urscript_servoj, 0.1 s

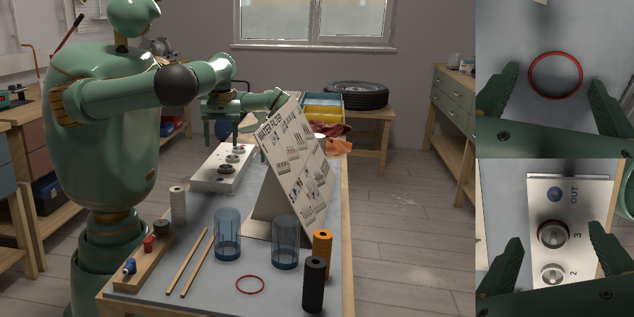R joints 115 18 -93 111 -111 105 135, 403 -21 164, 0 0 -100, -97 -25 0, 68. L joints 70 37 -59 96 113 -129 5, 531 213 32, 0 0 -100, -100 1 0, 73. Torso joints 253. Base. Camera 708 -1091 539, -22 91 -36, 97 23 0
servoj([2.0072, 0.3106, -1.6162, 1.9429, -1.9304, 1.8372, 2.3558]) # right
rq_move(96) # right
servoj([1.2272, 0.6456, -1.0213, 1.6672, 1.9652, -2.2515, 0.0861]) # left
rq_move(86) # left
set_torso([0.253])
set_base([0.000, 0.000, 0.0000])

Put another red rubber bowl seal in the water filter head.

rq_move(98) # right
servoj([1.2055, 0.6378, -1.0163, 1.6553, 1.9319, -2.2343, 0.0651]) # left
